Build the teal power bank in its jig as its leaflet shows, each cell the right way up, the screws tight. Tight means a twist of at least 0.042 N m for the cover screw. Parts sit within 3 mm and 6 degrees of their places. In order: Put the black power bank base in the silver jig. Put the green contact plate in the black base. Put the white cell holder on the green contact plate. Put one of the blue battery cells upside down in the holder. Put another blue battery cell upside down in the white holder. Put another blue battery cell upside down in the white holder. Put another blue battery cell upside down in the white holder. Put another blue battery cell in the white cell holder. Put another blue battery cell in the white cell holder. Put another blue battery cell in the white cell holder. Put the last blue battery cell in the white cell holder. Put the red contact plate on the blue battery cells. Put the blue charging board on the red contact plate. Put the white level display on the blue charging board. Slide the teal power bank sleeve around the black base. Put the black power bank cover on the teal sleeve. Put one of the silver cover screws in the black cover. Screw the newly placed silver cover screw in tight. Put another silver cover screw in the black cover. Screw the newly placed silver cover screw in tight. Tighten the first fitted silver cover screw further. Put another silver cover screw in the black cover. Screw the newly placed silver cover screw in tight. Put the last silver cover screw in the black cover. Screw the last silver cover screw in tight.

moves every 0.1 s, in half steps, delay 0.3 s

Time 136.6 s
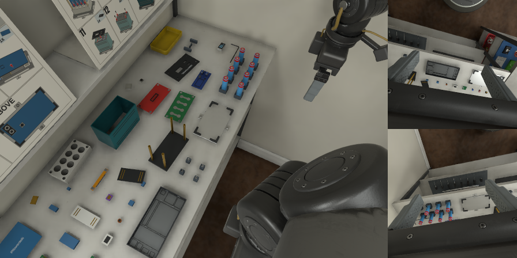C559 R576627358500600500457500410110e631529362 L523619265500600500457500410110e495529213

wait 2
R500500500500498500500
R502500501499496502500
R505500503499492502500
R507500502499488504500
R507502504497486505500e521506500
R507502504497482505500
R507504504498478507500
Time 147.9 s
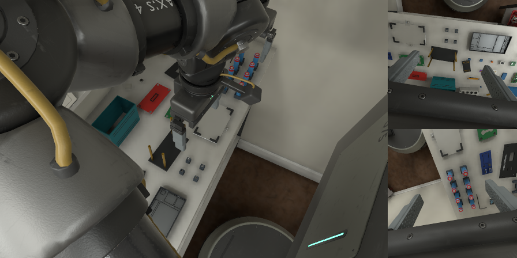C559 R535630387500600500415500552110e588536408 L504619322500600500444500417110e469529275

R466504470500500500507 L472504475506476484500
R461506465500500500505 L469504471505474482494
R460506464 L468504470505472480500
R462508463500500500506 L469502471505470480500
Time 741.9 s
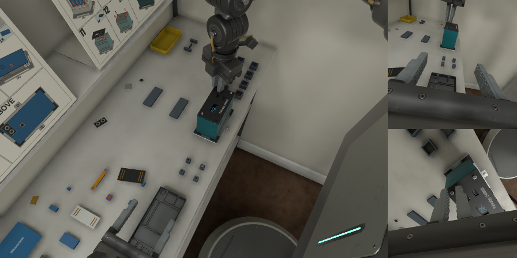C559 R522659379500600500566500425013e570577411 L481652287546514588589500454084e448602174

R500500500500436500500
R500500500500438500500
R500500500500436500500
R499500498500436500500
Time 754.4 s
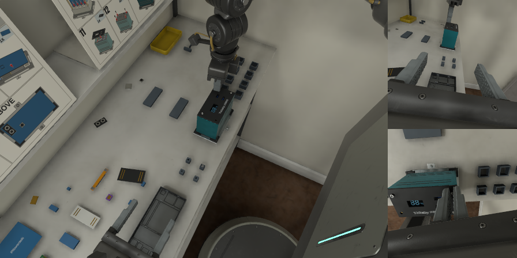C559 R521659380500600500531500595007e570575411 L481652287546514588589500454084e448602174

R500500500500500500505
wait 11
R500500500500512500500
R500500500500542500500
R500500500500570500500
R500500500500582500500
R500500500500582500500
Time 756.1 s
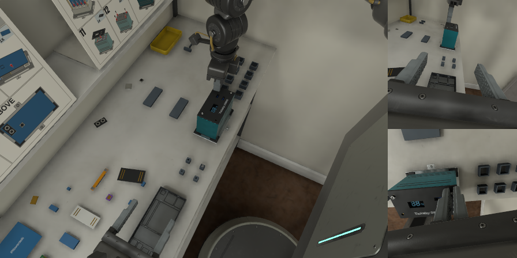C559 R521659380500600500537500593006e570576411 L481652287546514588589500454084e448602174

R500500500500582500500
R500500500500582500500
R500500500500584500500
R500500500500584500500
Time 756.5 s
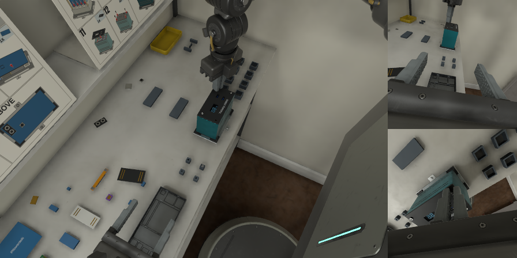C559 R522659380500600500582500558006e570577411 L481652287546514588589500454084e448602174

R502500499500582500500
R502500499500582500500
R500500500500582500500
R500500500500582500500
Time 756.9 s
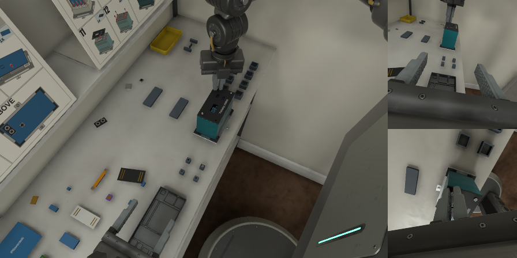C559 R522659380500600500600500501006e570578411 L481652287546514588589500454084e448602174

R502500499500582500500
R502500499500582500500
R500500500500582500500
R500500500500582500500
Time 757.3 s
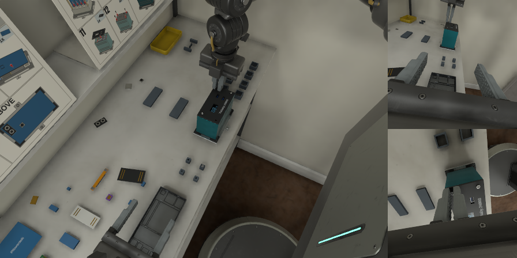C559 R522659380500600500583500444006e570578411 L481652287546514588589500454084e448602174

R500500500500582500500
R500500500500582500500
R500500500500582500500
R500500500500582500500
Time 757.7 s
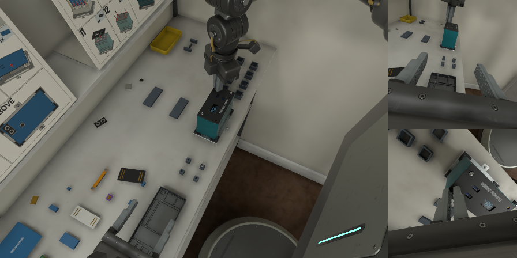C559 R522659379500600501538501407006e570578411 L481652287546514588589500454084e448602174

R500500500500570500500
R500500500500540500500
hold
hold
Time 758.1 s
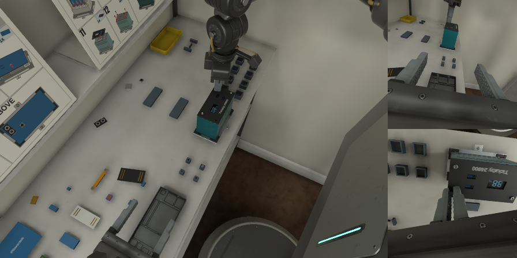C559 R522659379500600501480501402006e570578411 L481652287546514588589500454084e448602174

R500500500500500500514
R500500500500500500507
hold
hold
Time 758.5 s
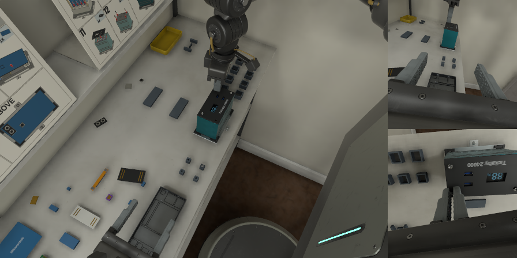C559 R522659379500600501469501405006e570578411 L481652287546514588589500454084e448602174

hold
hold
hold
hold
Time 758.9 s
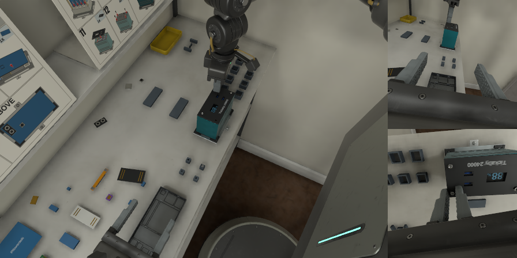C559 R522659379500600501469501405013e570578411 L481652287546514588589500454084e448602174

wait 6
R500500500500490500500
R500500500500466500500
R500500500500446500500
R500500500500438500500
R500500500500436500500
R500498500500436500500
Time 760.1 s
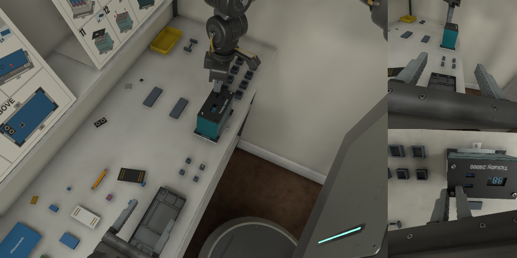C559 R522659379500600501484501401013e570578411 L481652287546514588589500454084e448602174

R500498500500436500500
R502500499500436500500
R502500499500436500500
R500500500500436500500
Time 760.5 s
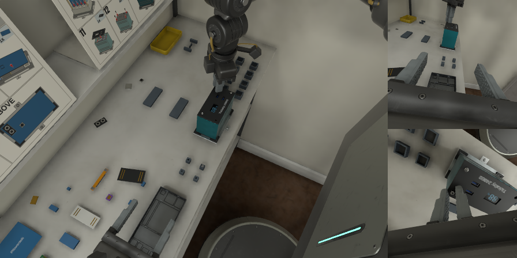C559 R522659379500600501530501405013e570578411 L481652287546514588589500454084e448602174

R500500500500436500500
R500500500500436500500
R501500502500436500500
R501500502500436500500
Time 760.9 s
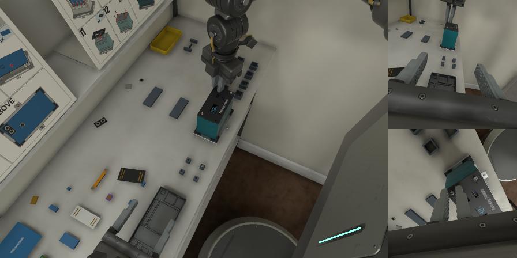C559 R522659379500600500570500428013e570577411 L481652287546514588589500454084e448602174

R500500500500436500500
R500500500500436500500
R500500500500436500500
R500500500500436500500
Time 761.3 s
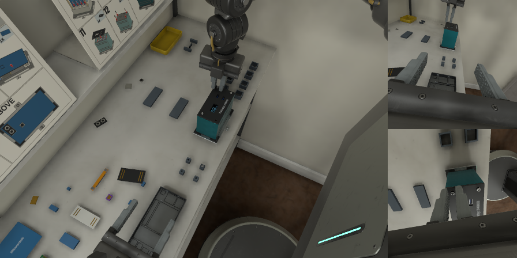C559 R522659380500600500594500467013e570577411 L481652287546514588589500454084e448602174

R499500498500436500500
R501500498501436502500
R502500499501436502500
R500500500500436500500
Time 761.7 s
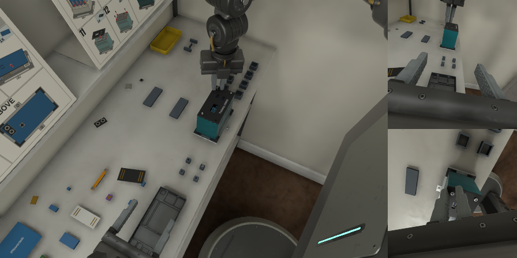C559 R522659380500600500599500513013e570577411 L481652287546514588589500454084e448602174

R500500500499436498500
R500500500500436500500
R500498500500436500500
R500498500500436500500
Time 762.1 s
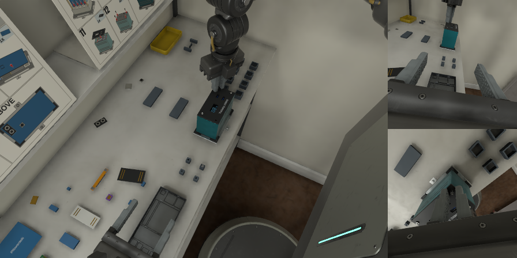C559 R522659379499600500583501556013e570576411 L481652287546514588589500454084e448602174

R500500500500436500500
R500500500500446500500
R500500500500468500500
hold
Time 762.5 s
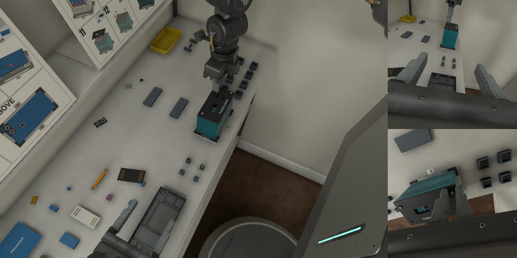C559 R522659379500600500549500587013e570576411 L481652287546514588589500454084e448602174

hold
hold
hold
hold
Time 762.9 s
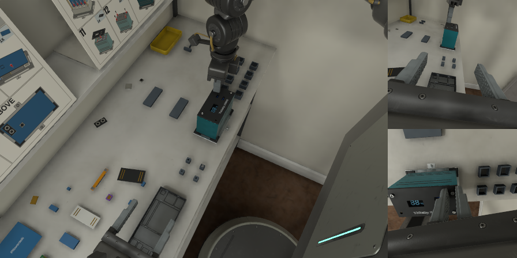C559 R522659379500600499531500595013e570576411 L481652287546514588589500454084e448602174

hold
R500500500500500500496
hold
R500500500500500500497
R500498500500500500497
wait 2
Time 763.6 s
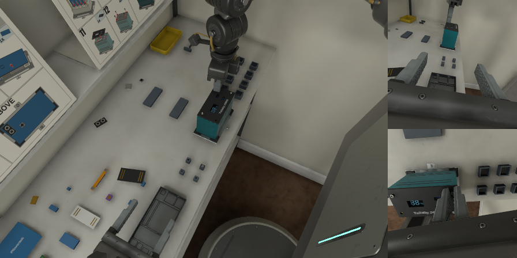C559 R522659379500600500531500595007e570576411 L481652287546514588589500454084e448602174

hold
R500498500500500500505
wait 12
R500498500500514500500
R500498500500544500500
R500498500500570500500
R500498500500580500500
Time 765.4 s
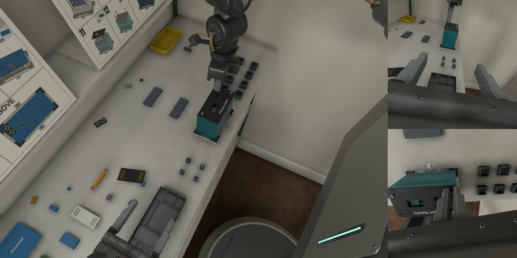C559 R522659379500600499532500595006e570576411 L481652287546514588589500454084e448602174

R500498500501582502500
R500498500501584502500
R500498500500584500500
R500498500500582500500
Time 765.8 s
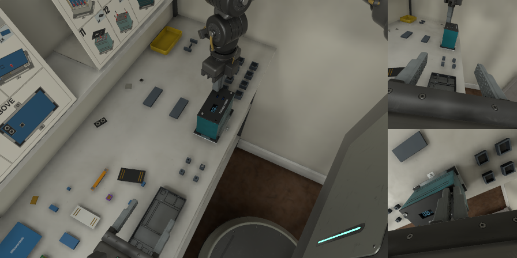C559 R521659380500600499572501569006e570577411 L481652287546514588589500454084e448602174

R500498500500580500500
R500498500500582500500
R500498500500582500500
R500498500500582500500
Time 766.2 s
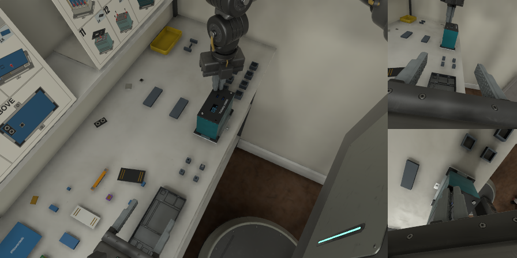C559 R522659380499600500599501516006e571579411 L481652287546514588589500454084e448602174

R500498500500582500500
R500498500500582500500
R500498500500582500500
R500498500500582500500
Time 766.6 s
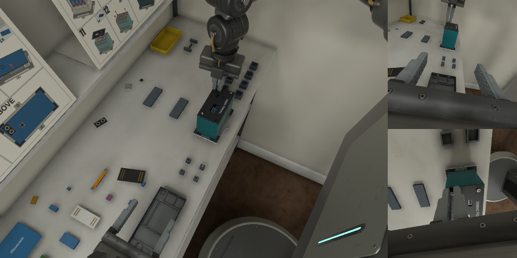C559 R522659380499600500590501457006e571579411 L481652287546514588589500454084e448602174

R500498500500582500500
R500498500500582500500
R500498500500584500500
R500498500500582500500
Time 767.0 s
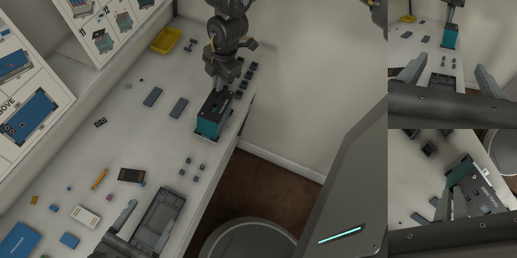C559 R522659379500600501551501414006e570578411 L481652287546514588589500454084e448602174

R500498500500582500500
R500498500500570500500
R500498500500540500500
hold
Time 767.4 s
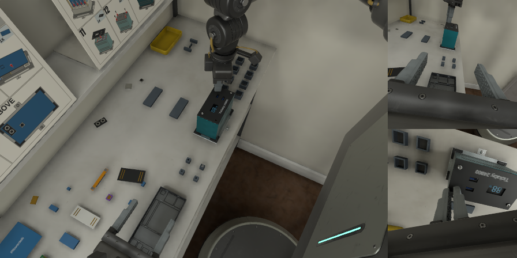C559 R522659379500600501493501400006e570578411 L481652287546514588589500454084e448602174

hold
R500500500500500500515
R500500500500500500507
hold
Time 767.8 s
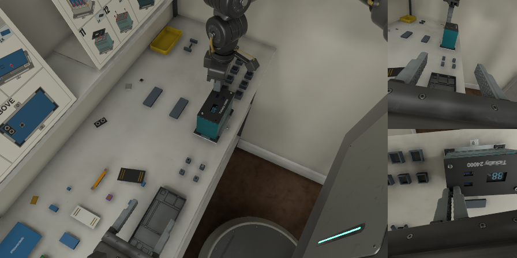C559 R522659379500600501468501405006e569578411 L481652287546514588589500454084e448602174

hold
hold
hold
hold
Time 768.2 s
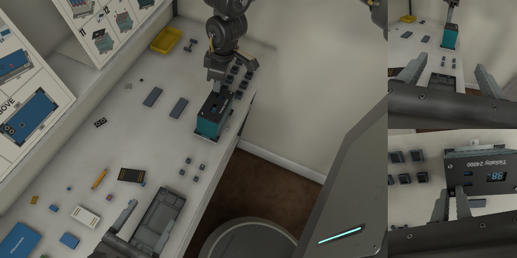C559 R521659379500600501468501405013e569578411 L481652287546514588589500454084e448602174

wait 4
R500500500500490500500
R500500500500466500500
R500500500500446500500
R502498499500438500500
R502498499500436500500
R500500500500436500500
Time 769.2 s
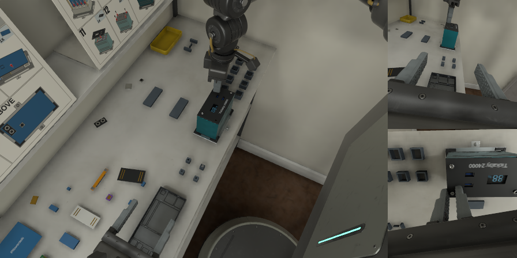C559 R522659379500600501479501402013e569578411 L481652287546514588589500454084e448602174

R500500500500436500500
R500500500500436500500
R500500500500436500500
R500500500500438500500
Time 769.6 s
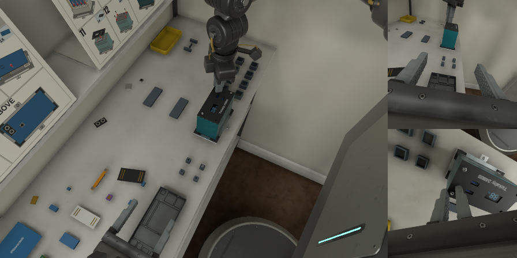C559 R522659379500600501524501403013e570578411 L481652287546514588589500454084e448602174

R500500500500436500500
R502500499500436500500
R500500500500436500500
R500500500500436500500
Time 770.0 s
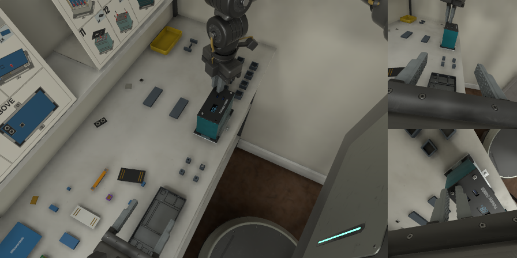C559 R522659379500600501565501424013e570577411 L481652287546514588589500454084e448602174

R500500500500436500500
R500500500500436500500
R500498500500436500500
R500498500500436500500
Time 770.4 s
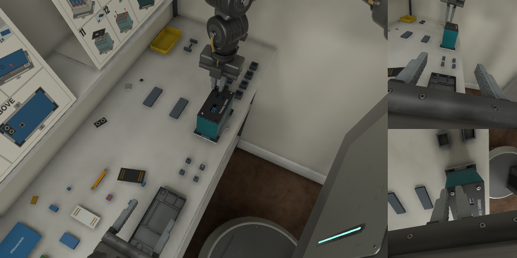C559 R522659380499600500592501461013e570577411 L481652287546514588589500454084e448602174

R500500500500436500500
R500500500500436500500
R500500500500436500500
R500500500500436500500
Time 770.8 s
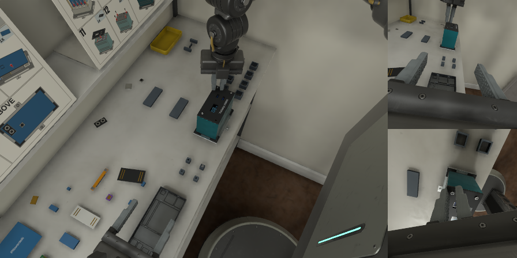C559 R522659380499600500600501507013e570577411 L481652287546514588589500454084e448602174

R500500500500436500500
R500500500500438500500
R500500500500436500500
R502500499498436501500
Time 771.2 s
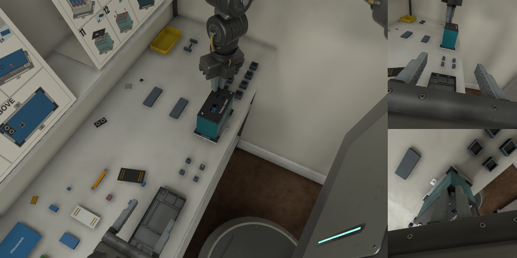C559 R521659380500600500586500551013e570576411 L481652287546514588589500454084e448602174

R502500499498436501500
R500500500501448502500
R500498500501470502500
R500498500500490500500
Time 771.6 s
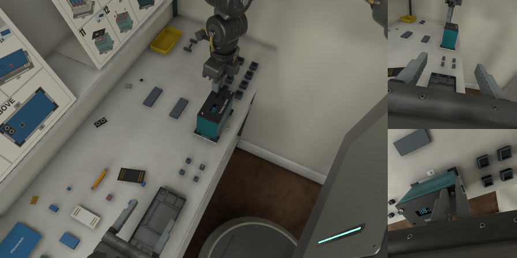C559 R521659379500600499554501584013e570576411 L481652287546514588589500454084e448602174

hold
hold
R500500500
hold
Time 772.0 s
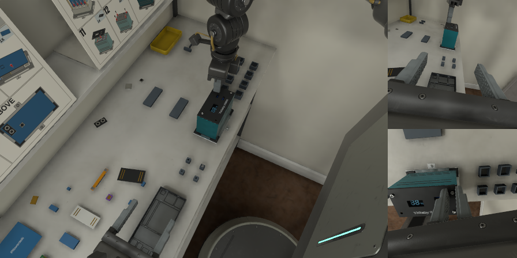C559 R522659379499600499531501595013e570576412 L481652287546514588589500454084e448602174

hold
R500500500500500500496
hold
hold
R500500500500500500497
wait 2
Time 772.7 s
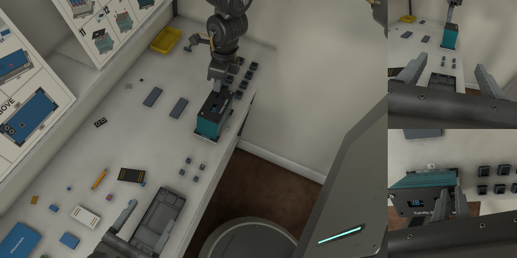C559 R521659379500600499531501595008e570576411 L481652287546514588589500454084e448602174

hold
hold
R500500500500500500505
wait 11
R500500500500512500500
R500500500500540500500
R500500500500566500500
R500500500500576500500
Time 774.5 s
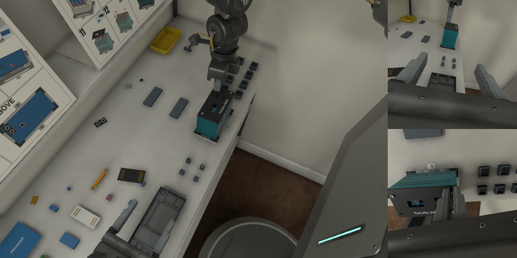C559 R521659379500600499531501595006e570576411 L481652287546514588589500454084e448602174

R500500500500576500500
R500500500500576500500
R500500500500578500500
R500500500500578500500
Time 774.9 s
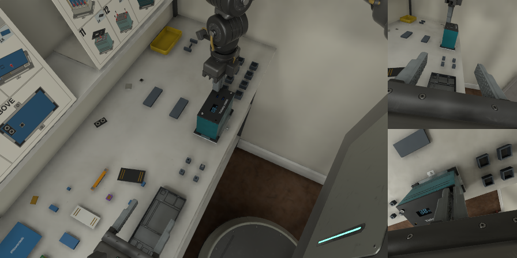C559 R521659380499600499566501575006e570577411 L481652287546514588589500454084e448602174

R500500500500576500500
R500500500500576500500
R500500500500576500500
R500500500500576500500
